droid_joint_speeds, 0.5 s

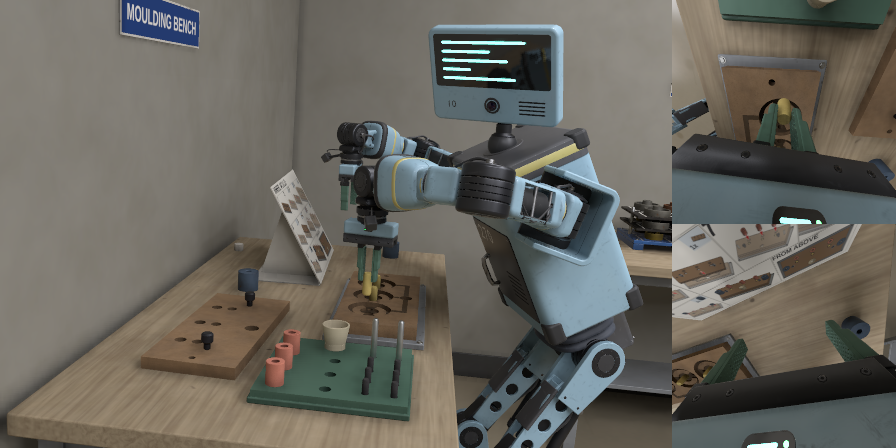R joints 139 76 -98 112 -79 101 -121, 421 -409 172, -1 1 -100, -37 -93 0, 110. L joints 135 44 -104 112 -79 84 -49, 463 199 114, 0 1 -100, 91 -42 0, 18. Torso joints 409. Base. Camera 742 1669 519, -13 -97 -19, -99 12 6

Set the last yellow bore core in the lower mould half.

[0.01, 0.00, 0.00, 0.00, 0.00, 0.01, 0.00, 0.00, -0.14, -0.26, -0.08, 0.09, -0.17, -0.21, 0.35, 1.00, -0.002, 0.000, 0.000, 0.000]
